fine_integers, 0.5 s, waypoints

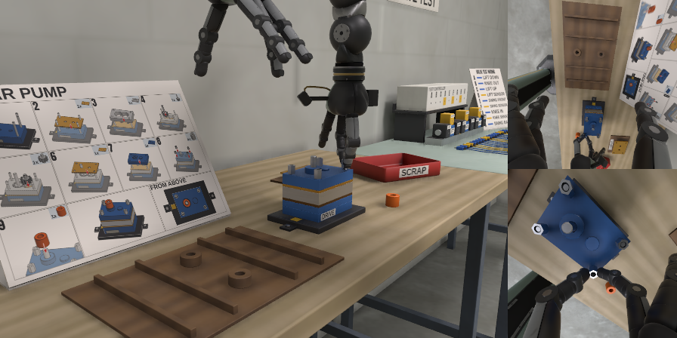R 415 -43 116, 0 0 -100, 72 -69 0, 9, tips 0 -13 144, 23 104 128, 0 14 145, -23 103 128. L 426 254 292, 0 0 -100, 100 0 0, 126, tips 0 76 145, 23 -103 129, 0 -74 147, -23 -103 129. Base. Camera -32 737 287, 65 -73 -21, -75 -66 -1
41541,-4272,11614,-28847,-12376,10,850,0,-1253,14431,2303,10390,12782,0,1367,14545,-2303,10336,12818,42609,25377,29210,22246,22158,8,12610,0,7554,14499,2303,-10260,12876,0,-7409,14653,-2303,-10267,12914,0,0,0

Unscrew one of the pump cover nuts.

41602,-4236,11629,-29081,-11852,24,1084,0,-1331,14390,2303,10342,12831,0,1471,14543,-2303,10342,12811,42598,25430,29202,22246,22158,2,12610,0,7574,14486,2303,-10267,12868,0,-7410,14652,-2303,-10221,12923,-10,2,1
